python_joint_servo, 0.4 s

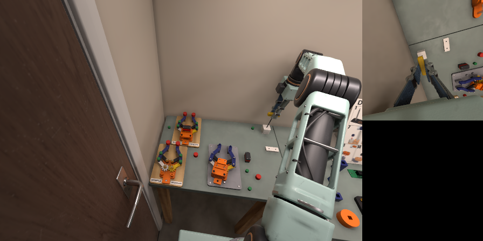R joints 21 65 2 44 1 73 -111, 669 -220 940, 0 6 -100, -100 -1 0, 14. Torso joints 400. Base. Camera -1 146 1537, 68 10 -73, 14 -99 0
arm.servo_j([0.369, 1.126, 0.038, 0.770, 0.021, 1.269, -1.937])
arm.gripper.move(0.014)
torso.move(0.400)
base.move(0.000, 0.000, 0.000)

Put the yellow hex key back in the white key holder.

arm.servo_j([0.369, 1.137, 0.039, 0.776, 0.020, 1.252, -1.937])
arm.gripper.move(0.000)
